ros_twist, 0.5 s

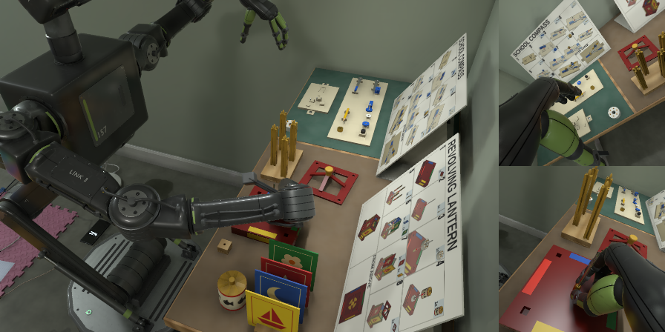R 528 -4 822, -37 7 -93, 0 100 8, 0, tips 16 36 124, 16 58 125, 6 44 68, -10 41 61, -22 41 55. L 351 384 1057, 0 0 -100, -100 0 0, 96, tips 15 12 123, 21 -106 124, 4 -106 125, -13 -107 122, -28 -104 102. Base. Camera 747 -643 1540, -30 70 -65, 92 38 -2

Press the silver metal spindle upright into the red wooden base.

right_twist: {linear: {x: 0.000, y: 0.000, z: -0.006}, angular: {x: 0.00, y: 0.00, z: 0.00}}
right_gripper: {position: 0.000}
right_thumb: {thumb_x: 0.003, thumb_y: 0.006, thumb_z: -0.002}
right_index: {index_x: 0.000, index_y: -0.007, index_z: -0.001}
right_middle: {middle_x: 0.000, middle_y: 0.000, middle_z: -0.003}
right_ring: {ring_x: -0.002, ring_y: 0.003, ring_z: -0.005}
right_little: {little_x: -0.001, little_y: 0.000, little_z: -0.004}
left_twist: {linear: {x: 0.000, y: 0.000, z: 0.000}, angular: {x: 0.00, y: 0.00, z: 0.00}}
left_gripper: {position: 0.096}
left_thumb: {thumb_x: 0.000, thumb_y: 0.000, thumb_z: 0.000}
left_index: {index_x: 0.000, index_y: 0.000, index_z: 0.000}
left_middle: {middle_x: 0.000, middle_y: 0.000, middle_z: 0.000}
left_ring: {ring_x: 0.000, ring_y: 0.000, ring_z: 0.000}
left_little: {little_x: 0.000, little_y: 0.000, little_z: 0.000}
cmd_vel: {linear: {x: 0.000, y: 0.000}, angular: {z: 0.000}}
